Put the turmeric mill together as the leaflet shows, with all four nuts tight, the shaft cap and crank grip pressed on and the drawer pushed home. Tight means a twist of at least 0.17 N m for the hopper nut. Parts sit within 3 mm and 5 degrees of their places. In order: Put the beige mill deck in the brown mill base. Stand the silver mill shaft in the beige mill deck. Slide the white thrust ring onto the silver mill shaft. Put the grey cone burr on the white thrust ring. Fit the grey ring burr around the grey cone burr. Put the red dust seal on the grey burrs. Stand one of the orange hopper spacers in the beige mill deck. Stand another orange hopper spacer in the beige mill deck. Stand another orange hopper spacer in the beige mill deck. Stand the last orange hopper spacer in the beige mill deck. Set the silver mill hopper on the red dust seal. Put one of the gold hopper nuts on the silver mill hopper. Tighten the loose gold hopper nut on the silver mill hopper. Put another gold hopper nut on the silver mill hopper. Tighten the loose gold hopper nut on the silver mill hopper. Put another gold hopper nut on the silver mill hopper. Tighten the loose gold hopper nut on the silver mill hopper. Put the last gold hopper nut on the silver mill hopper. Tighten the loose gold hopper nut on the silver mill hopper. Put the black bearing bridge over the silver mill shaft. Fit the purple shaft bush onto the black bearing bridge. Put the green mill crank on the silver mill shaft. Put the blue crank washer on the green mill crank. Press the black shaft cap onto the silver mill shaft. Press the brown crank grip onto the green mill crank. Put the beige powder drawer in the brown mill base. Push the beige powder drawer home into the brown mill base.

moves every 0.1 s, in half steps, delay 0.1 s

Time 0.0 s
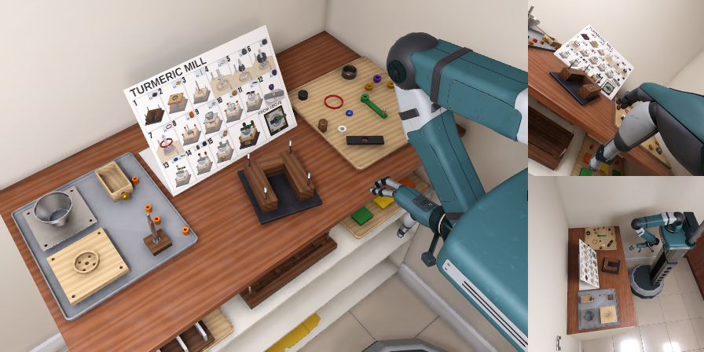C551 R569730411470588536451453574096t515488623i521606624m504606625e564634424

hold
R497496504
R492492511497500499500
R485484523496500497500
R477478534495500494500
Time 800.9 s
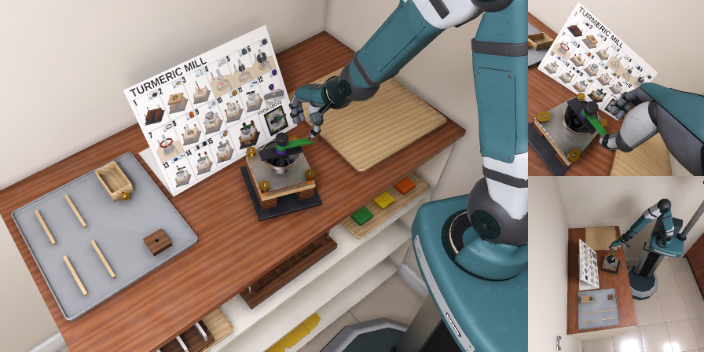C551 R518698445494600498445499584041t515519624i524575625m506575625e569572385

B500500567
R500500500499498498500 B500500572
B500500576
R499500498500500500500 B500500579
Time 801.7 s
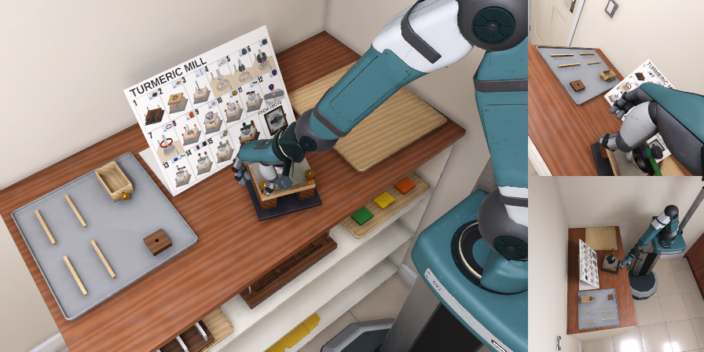C551 R491698400497600496415499552041t515519624i524575625m506575625e563572367

B500500562
R500500500 B500500553
B500500543
B500500533
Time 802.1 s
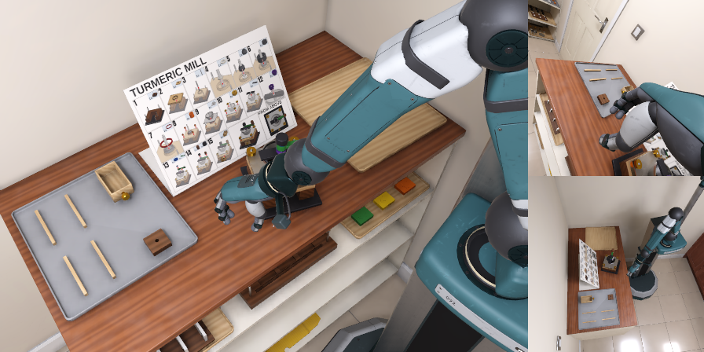C551 R487698379497600495407499536041t515519624i524575625m506575625e563572360

R499500503 B500500522
hold
B505500499
B514500491
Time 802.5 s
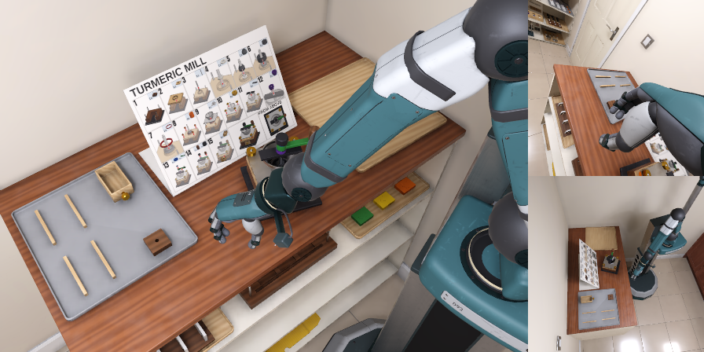C551 R486698373498600495405499531041t515519624i524575625m506575625e562572358

B524500485
B534499479
R499500498 B544499474
B552499471
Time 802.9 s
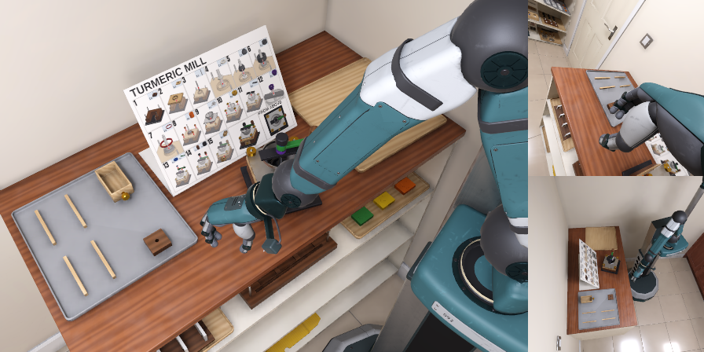C551 R480698370497600495407499536041t515519624i524575625m506575625e554572350

R498500501 B558498467
B563498463
B567498462
B569498462
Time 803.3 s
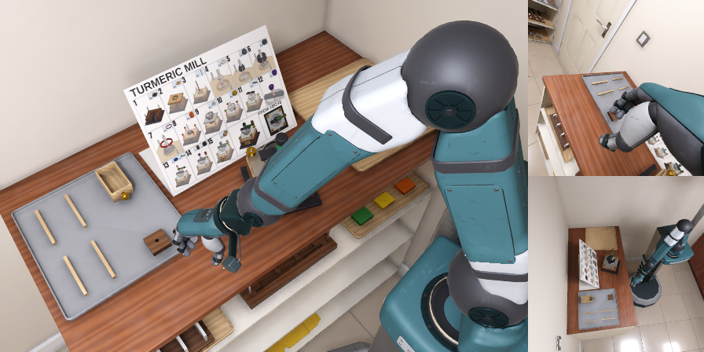C551 R465698363497600496411499545041t515519624i524575625m506575625e536572335

B570497460
B568497461
B564498464
B559498468
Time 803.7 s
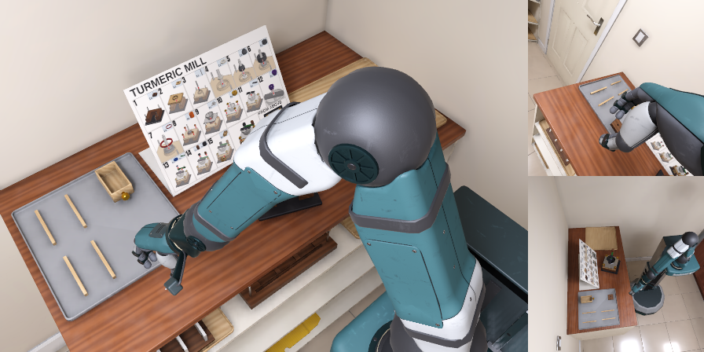C551 R447698357497600496417499555041t515519624i524575625m506575625e515572320

B553498470
B545499474
R500500500 B536499481
B526499485
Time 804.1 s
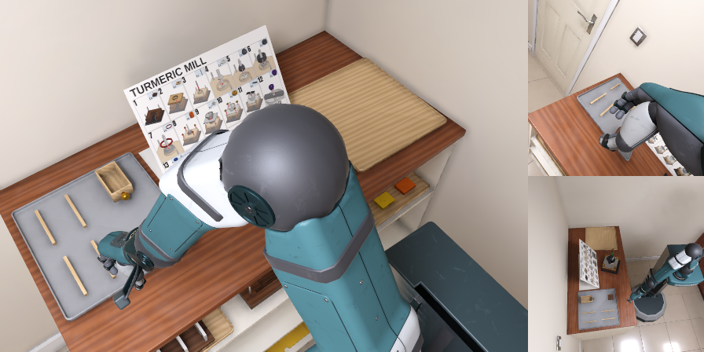C551 R434698353496600496422499562041t515519624i524575625m506575625e500572312

B516499491
hold
hold
hold
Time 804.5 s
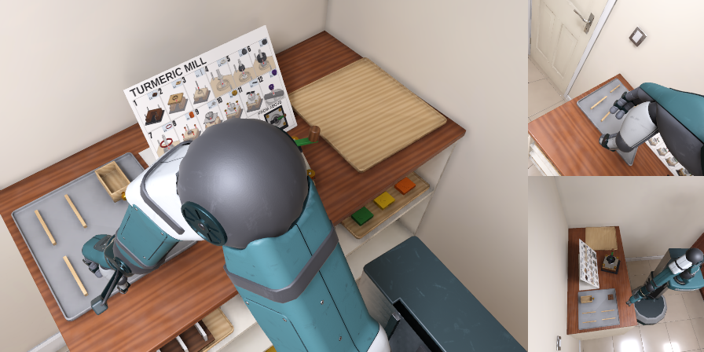C551 R430698352496600496423499564041t515519624i524575625m506575625e497572310

hold
hold
R497502508 B500500500
R498506519501502502500
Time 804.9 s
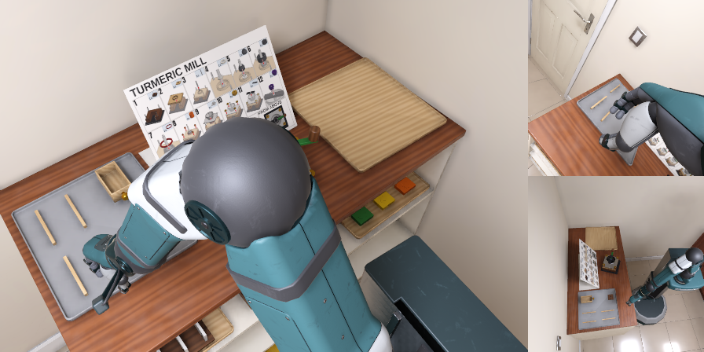C551 R430698352496600496423499564041t515519624i524575625m506575625e496573311

R494510532503504501500
R490514543504504503500t500499500m500501500
R488518557504506503500
R485522570505508502500i500501500
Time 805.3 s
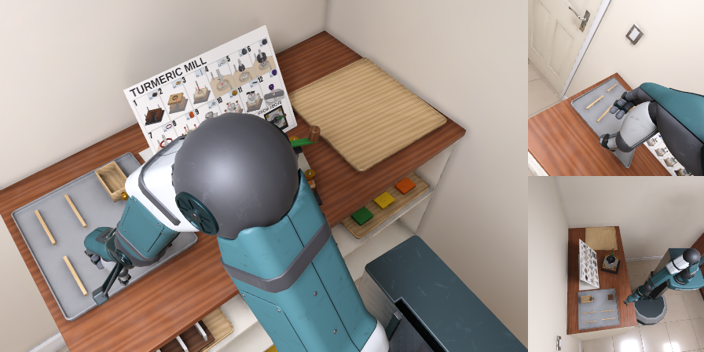C551 R429700360495600498425497566042t515518624i524575625m506575625e493576316

R482524580506508504500
R482526585509508505500
R481526588508506503500
R482526589508506503500t500499500m500501500
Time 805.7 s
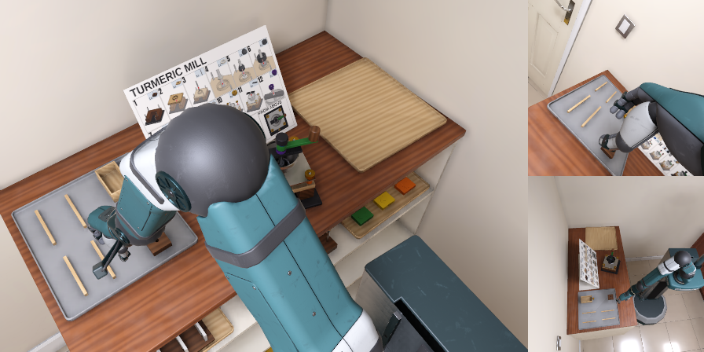C551 R424706377493600503429493570043t515518624i524576625m506576625e486583326

R484526588509506505500
R483528587509506505500
R482530585509506505500
R481534583507506505500i500501500
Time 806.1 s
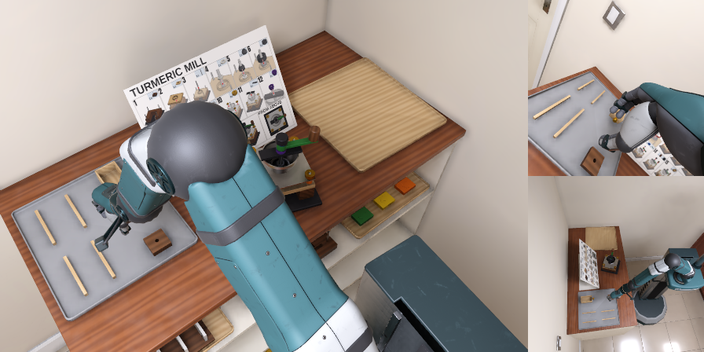C551 R420712396491599509432487572044t515517624i524576625m506577625e482593336

R478540582507506505500
R477542580507506505500
R479544580507506505500
R479542580508506507500
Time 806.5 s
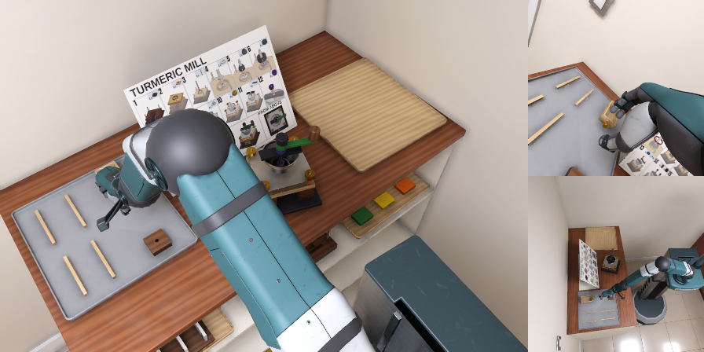C551 R415720413488598514436482575044t515517624i524577625m506577625e478606346

R481542574508504507500
R481540565507504505500
R483538555506504504500
R486536545
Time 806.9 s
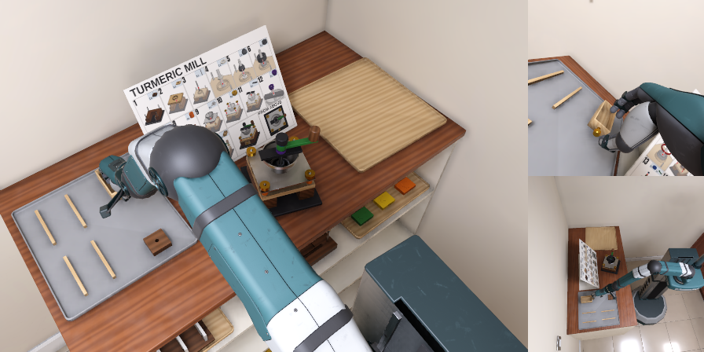C551 R410729428485597518440477576044t515517624i524577625m506577625e475621353

R489534532504502503500
R491530522
R493522512
R495512507
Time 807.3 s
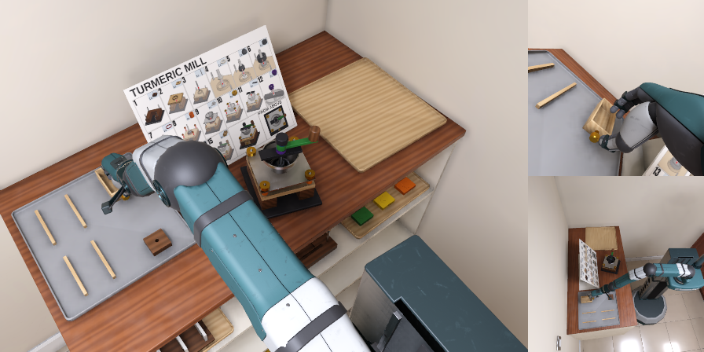C551 R408736435484597520441475576044t515517624i524577625m506577625e474630356

hold
R500502500
hold
hold
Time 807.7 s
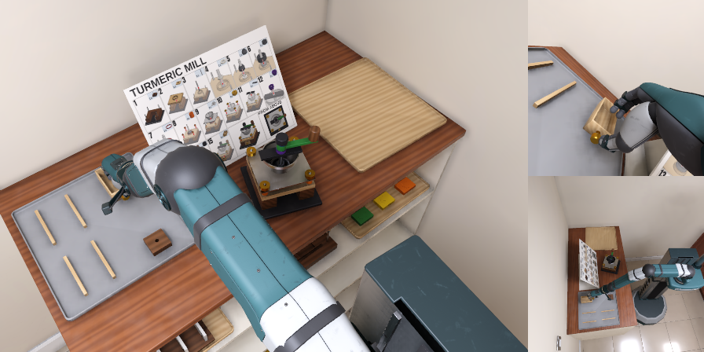C551 R407737435484597520441474576044t515517624i524577625m506577625e474631356

hold
R500504500
R500508500
R500512500
R500512500
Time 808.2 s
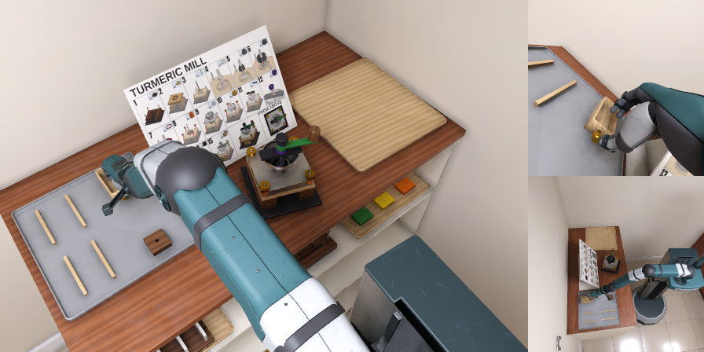C551 R407738435484597520441474576044t515517624i524577625m506577625e474633356

R501510502
R501510502
R501512502
R500512500
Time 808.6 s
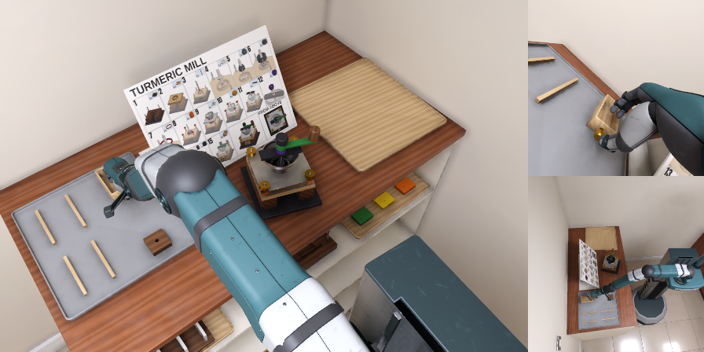C551 R408741436484597520441474576044t515517624i524577625m506577625e474635357

R502512499
R500510500t500502500i500499500
R500510500t500501500m500499500
R500512500
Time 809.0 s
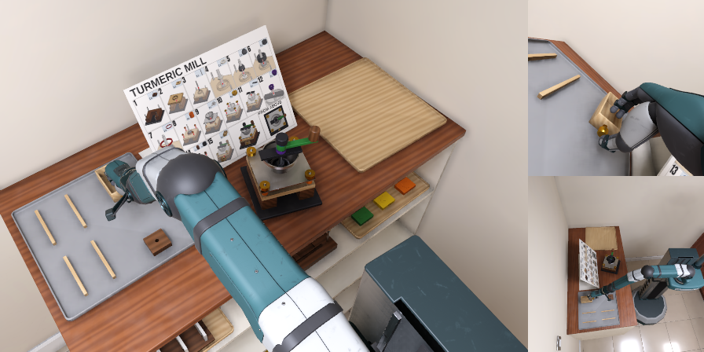C551 R408743436484597520441474576044t515518624i524576625m506577625e473637357

R500512500
R500512500t500501500
R500510500i500499500
R500510500
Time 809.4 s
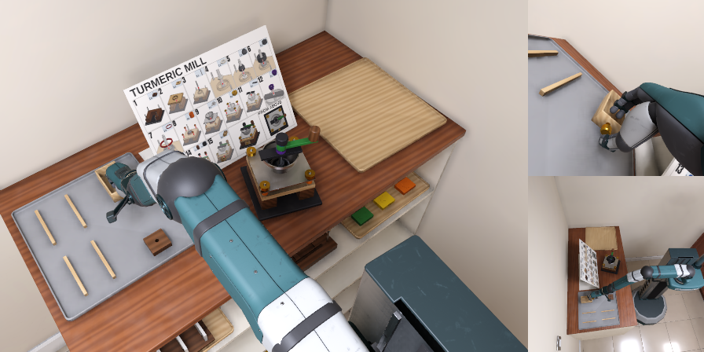C551 R408746436484597520441474576042t515518624i524576625m506576625e473639357

R500510500
hold
hold
hold
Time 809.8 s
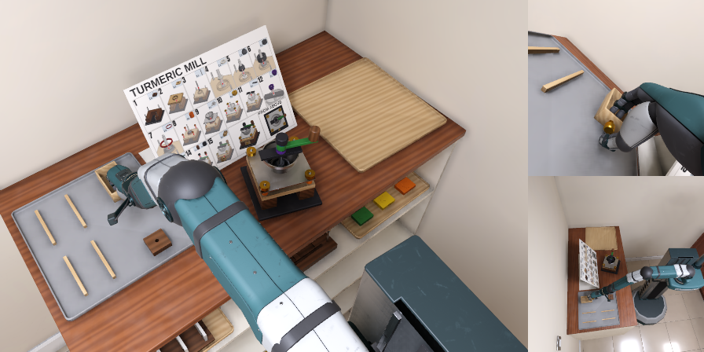C551 R408748436484597520441474576041t515519624i524575625m506576625e473640357

Rt500505500i500495500m500495500
hold
hold
Rt500503500m500499500
Rt500503500i500497500m500497500
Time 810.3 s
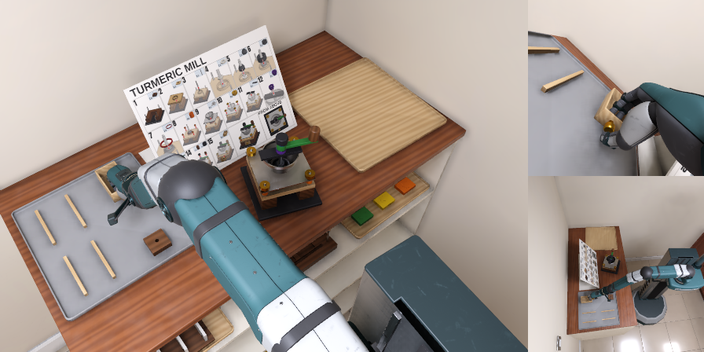C551 R408748436484597520441474576032t515524625i524570625m506571625e473640357

Rt500504500i500495500m500495500
Rt500505500i500495500
Rt500505500i500495500m500495500
Rt500505500i500495500m500495500
R502500499t500499500i500499500m500498500
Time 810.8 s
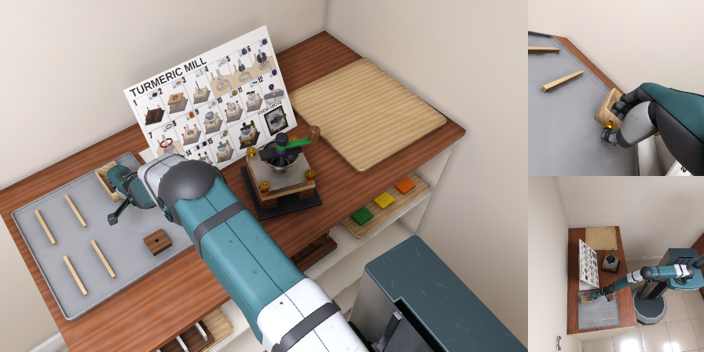C551 R408748436484597520441474576023t515528625i524565626m506566625e473640357

Rt500506498i500497499m500498499
Rt501513496i499495498m500496498
Rt501518494i499493497m500494497
Rt501516496i499493498
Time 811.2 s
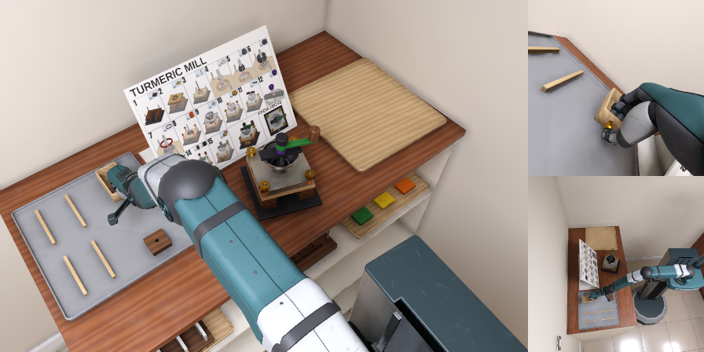C551 R408748436484597520441474576021t515529624i524564625m507565625e473640357

Ri499492498m499493498
Rm499493497
hold
hold
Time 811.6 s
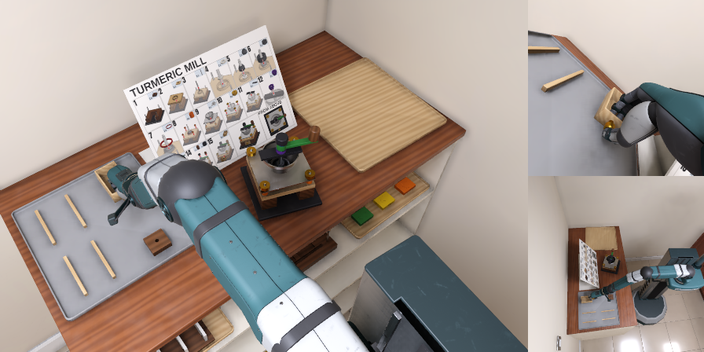C551 R408748436484597520441474576020t515530624i524564625m506565625e473640357

R500494500
R502490499
R503484496
R504480494
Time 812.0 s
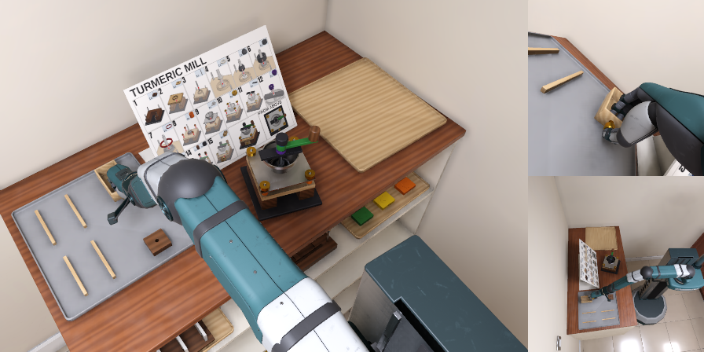C551 R408746436484597520441474576020t515529624i524564625m506565625e473638357

R506472490
R511468486
R515468481
R516472479
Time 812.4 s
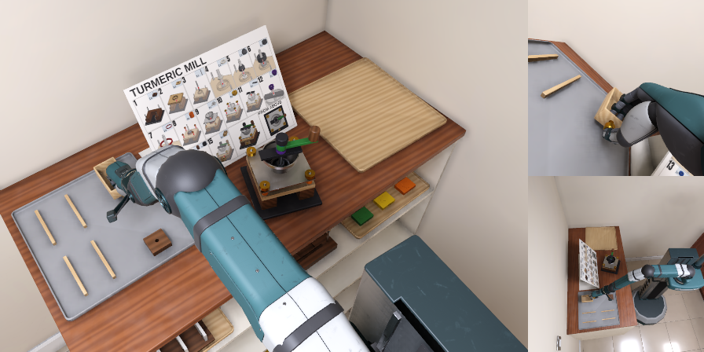C551 R410740433484597521441474576020t515529624i524564625m506565625e474630356

R516478479
R515484481
R510490488
hold
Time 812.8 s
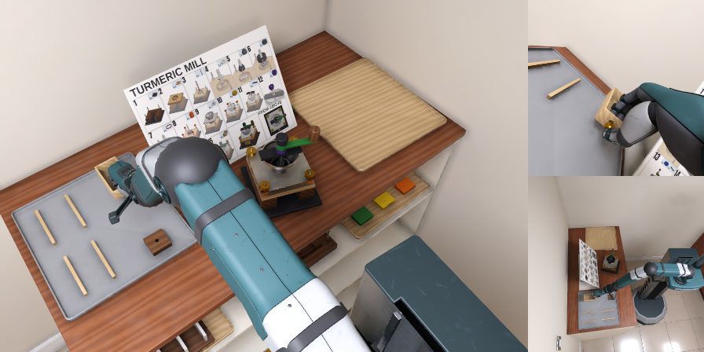C551 R413736429484597521441474576020t515529624i524564625m506565625e475624355

R500500500
hold
hold
hold
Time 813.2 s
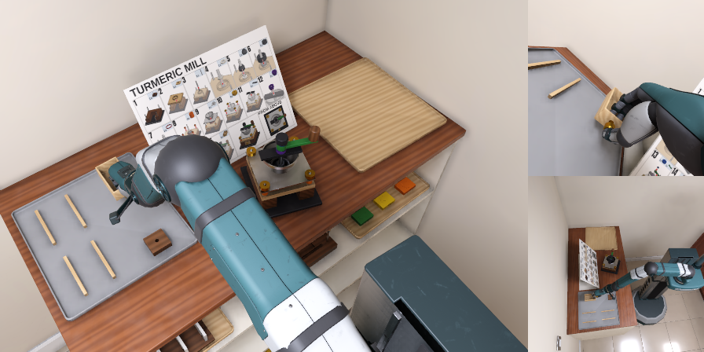C551 R413736429484597520441474576020t515529624i524564625m506565625e475624355

R505500497t502516495m500494498
R510498493
R518498487
R526496480500502500500
R534496474
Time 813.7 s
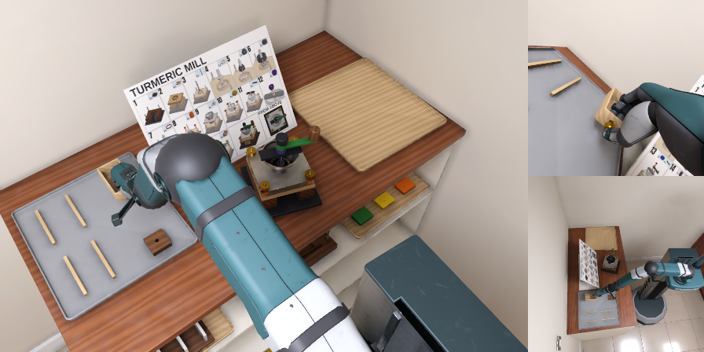C551 R416736427485597521441474577020t515530624i524564625m507565625e476621354

R540496469500502500500
R550496462501504502500
R558498456
R564496453500504500500
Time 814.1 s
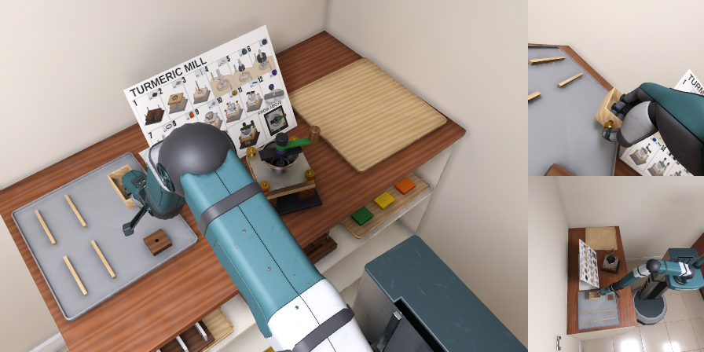C551 R425735420484596521443473578020t515530624i524564625m507565625e479614353

R565496455500504500500
R567498456500506500500
R568502457499506498500
R569502459499508498500
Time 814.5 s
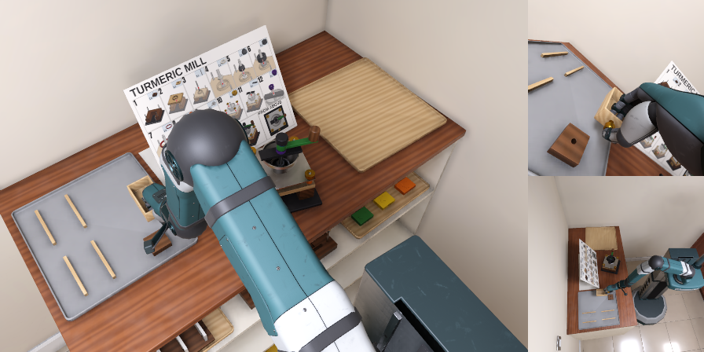C551 R439734410485596522446473580020t515530624i524564625m507565625e484608352

R571502463500508500500
R572502465500510500500
R572504465499510498500
R573504466499510498500
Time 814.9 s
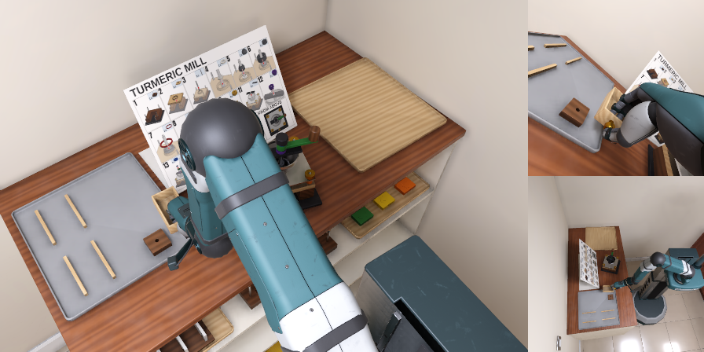C551 R454735401486596523451473583020t515530624i524564625m507565625e489605353

R573506464500510500500
R573508464500512500500
R571512463500512500500
R565514465499510498500
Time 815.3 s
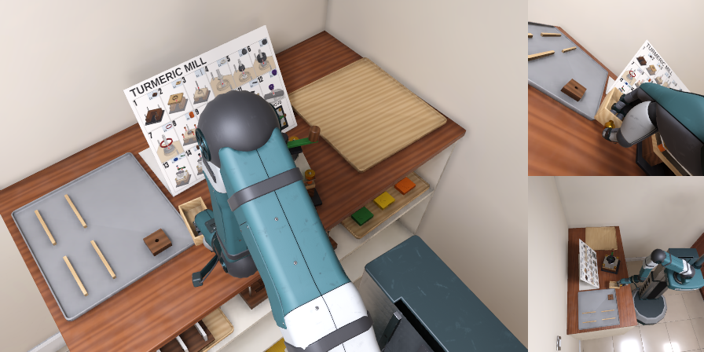C551 R470736394488596524458473587020t515530624i524564625m507565625e494605356

R563514469499510498500
R556512473500510500500
R549514473500510500500
R541514475500508500500
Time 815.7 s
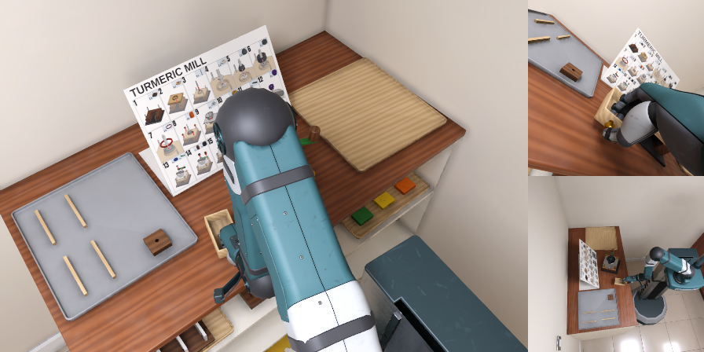C551 R482739387490596524464474590020t515530624i524564625m507565625e498609360

R535512480500506500500
R530510483500506500500
R523506488500504500500
R516506492500504500500
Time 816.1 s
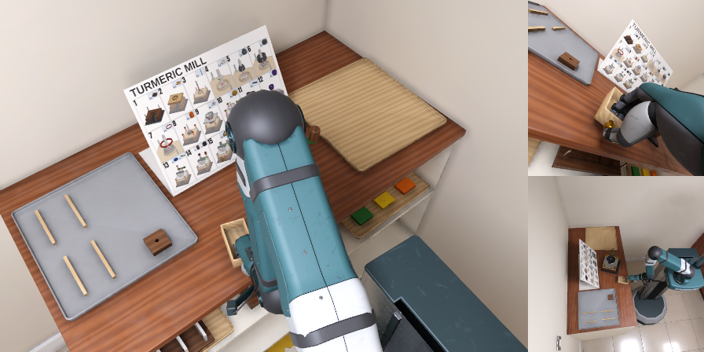C551 R489742383491596525469474591020t515530624i524564625m507565625e500612362

R511504495
hold
hold
hold
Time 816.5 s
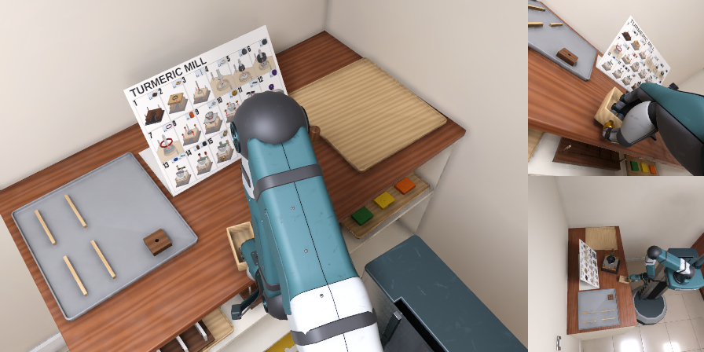C551 R491742382492597525470474592020t515530624i524564625m507565625e501613363

B496500500
Rt503515496i498491498 B485500500
B469500500
B455500500
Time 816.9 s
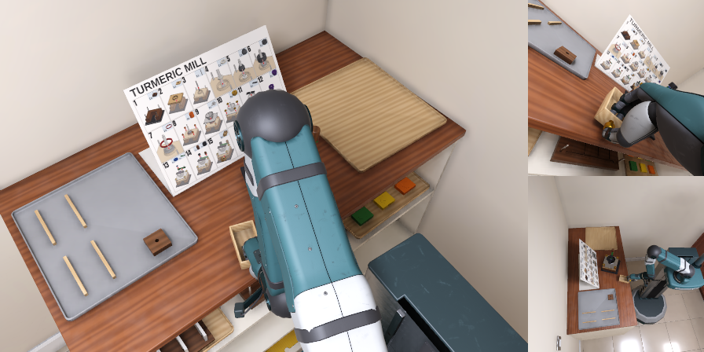C551 R496742385492596525470474592020t516530624i523564626m507565625e506613367

B447500500
B444500500
B447500500
B455500500
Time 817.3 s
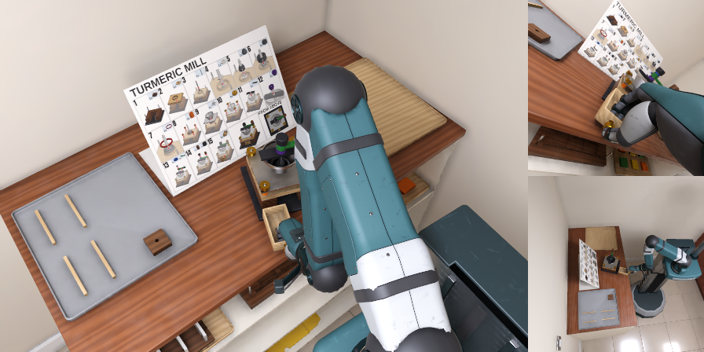C551 R516742398492596525470474592020t516530624i523564626m507565625e526613379

B469500500
B485500500
hold
hold
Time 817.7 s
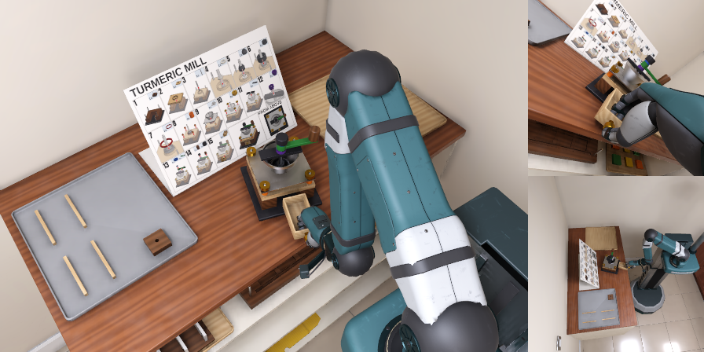C551 R522742402491597525470474592020t516530624i523564626m507565625e533613383

hold
Rt501515495i499491497
hold
hold
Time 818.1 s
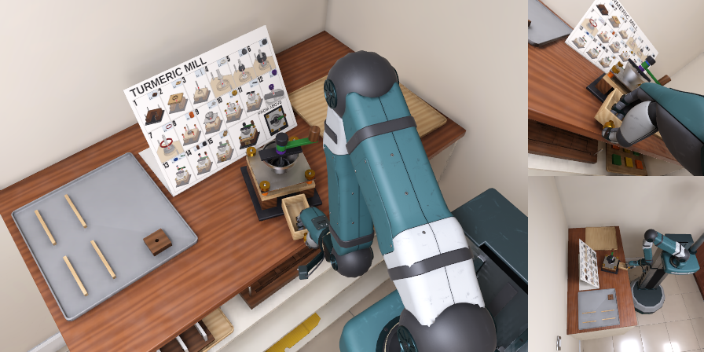C551 R522742402492596525470474592020t516530624i523564626m507565625e533613383

hold
hold
hold
R498502501
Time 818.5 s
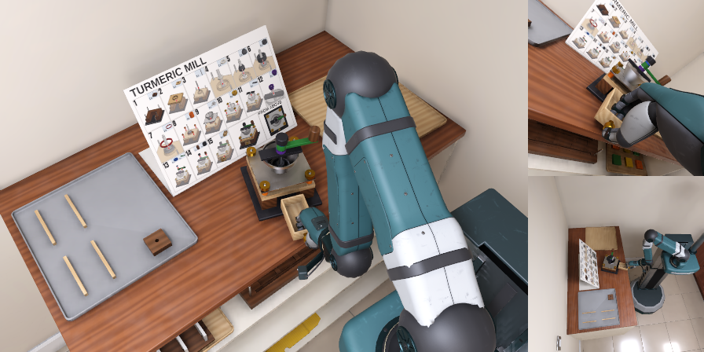C551 R522742402492596525470474592020t516530624i523564625m507565625e533613383

R499506503499500498500
R500508504497500499500
R498510505497500499500
R496510506497500499500
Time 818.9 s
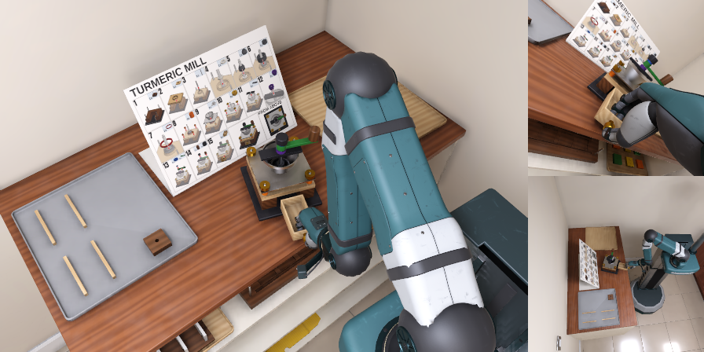C551 R522744403492597523470475592020t516530624i523564625m507565625e532614384

R497508508
R497506508497500499500
R497506508
R495504509
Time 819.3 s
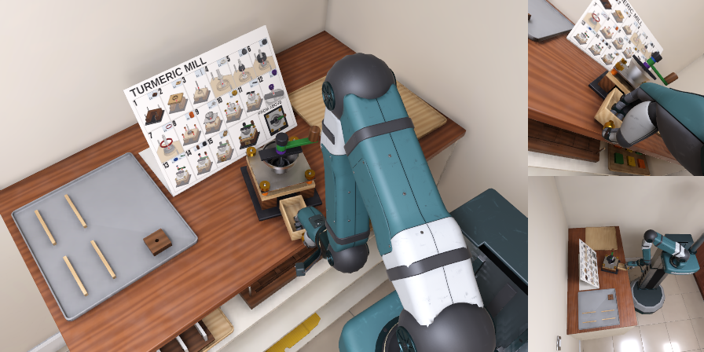C551 R521746405493597522470477592020t516530624i523564625m507565625e532614384

R496502506t500515496
hold
hold
hold
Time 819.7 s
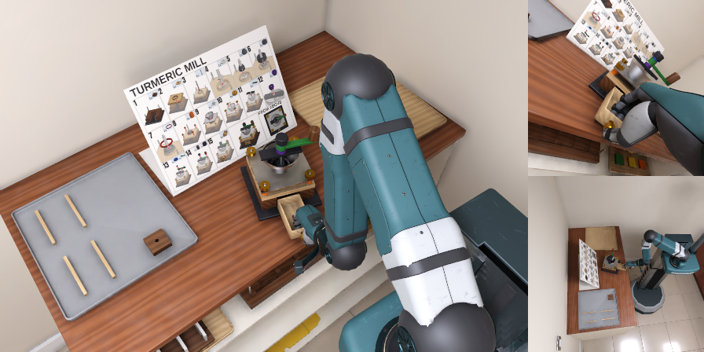C551 R521746405493597522470477592020t515530624i523564625m507565625e532614384

hold
R499500503
R500500504
R502500504498502501500
R502500504
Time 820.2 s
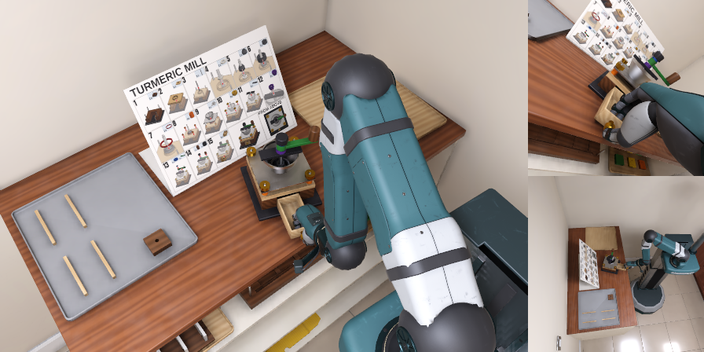C551 R521746406493597522470477593020t515530624i523564625m507565625e532614384

R502500504498502501500
hold
R500500500
hold
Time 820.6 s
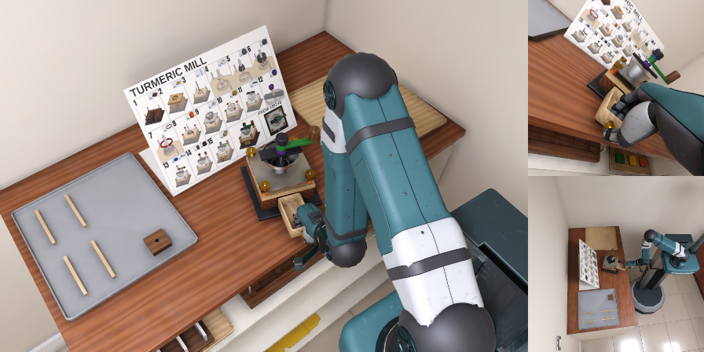C551 R521746406492598521471478593020t515530624i523564625m507565625e533614384

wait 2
R499500503
Rt503515496
R498500505
R498498505
R498498505
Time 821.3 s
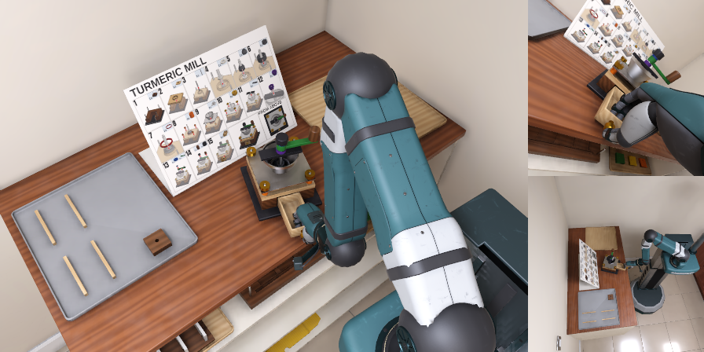C551 R521746407492598521471478593020t515529624i523564625m507565625e533614384

R498500505
R497500508
R497500508
R497500508
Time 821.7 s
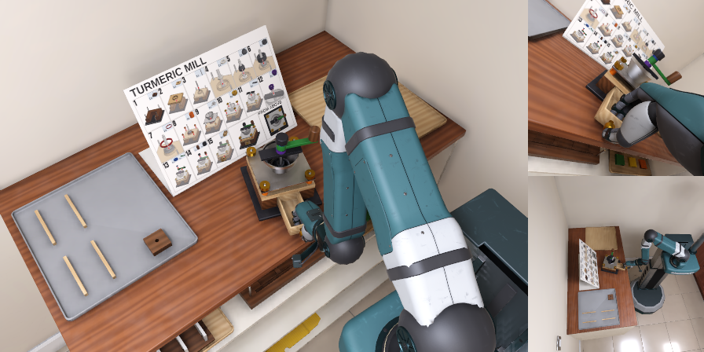C551 R520746409492598521471478593020t515529624i523564625m507565625e533613384

R496500511
R496500511
R496500511
R497500508
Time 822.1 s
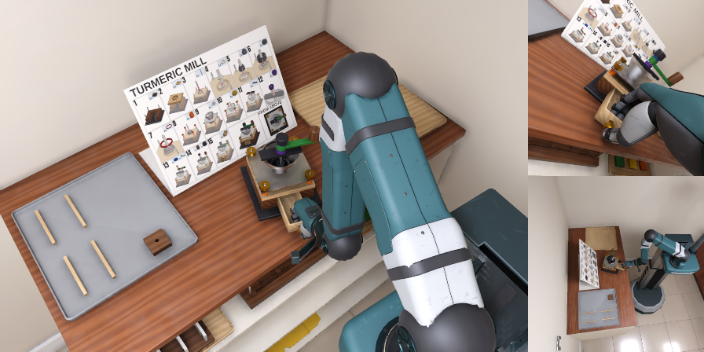C551 R520746411492598521471478593020t515529624i523564625m507564625e533613384

R497500508
R498500510
R496500511
R496500511
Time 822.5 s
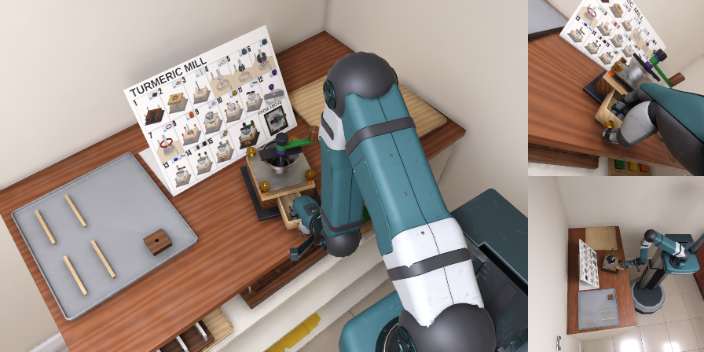C551 R519746413492598521471478593020t515529624i523564625m507564625e533613383

R496500511
R498500510
R497500508
R498500510
